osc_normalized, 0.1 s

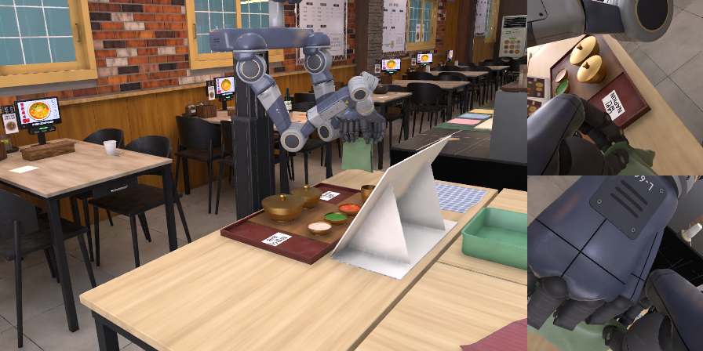R 411 65 170, 0 0 -100, -1 100 0, 0, tips 17 45 121, 21 59 125, 4 56 124, -12 52 121, -28 55 109. L 322 66 170, 0 0 -100, -1 100 0, 0, tips 18 -45 122, 24 -58 126, 5 -55 125, -13 -51 122, -27 -52 109. Base. Camera 1225 -1452 547, -64 72 -28, 75 66 -4

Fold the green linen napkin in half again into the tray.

[0.002, -0.033, 0.000, 0.000, 0.000, 0.000, 1.00, 0.000, 0.000, 0.000, 0.000, 0.000, 0.000, 0.000, 0.000, 0.000, 0.000, 0.000, 0.000, 0.000, 0.000, 0.000, 0.000, -0.029, -0.001, 0.000, 0.000, 0.000, 1.00, 0.000, 0.000, 0.000, 0.000, 0.000, 0.000, 0.000, 0.000, 0.000, 0.000, 0.000, 0.000, 0.000, 0.000, 0.000, 0.000, 0.000, 0.000]
